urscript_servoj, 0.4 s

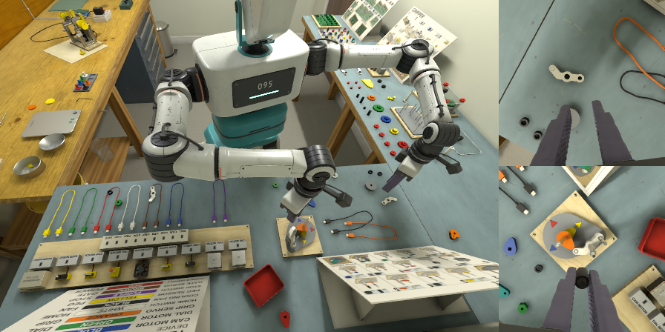R joints 102 17 -97 88 -79 87 48, 470 -40 158, 0 0 -100, 37 -93 0, 17. L joints 107 58 -115 92 99 -79 54, 487 357 104, 0 0 -100, 38 -92 0, 29. Torso joints 367. Base. Camera 663 -285 782, -53 25 -81, 40 92 2
servoj([1.7747, 0.2994, -1.6993, 1.5283, -1.3731, 1.5123, 0.8307]) # right
rq_move(222) # right
servoj([1.8708, 1.0102, -2.0143, 1.6100, 1.7231, -1.3771, 0.9402]) # left
rq_move(196) # left
set_torso([0.367])
set_base([0.000, 0.000, 0.0000])

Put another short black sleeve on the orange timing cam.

servoj([1.7701, 0.2666, -1.7079, 1.4040, -1.3679, 1.5207, 0.8954]) # right
rq_move(255) # right
servoj([1.8814, 1.2876, -2.0736, 1.7404, 1.6228, -1.3607, 0.9481]) # left
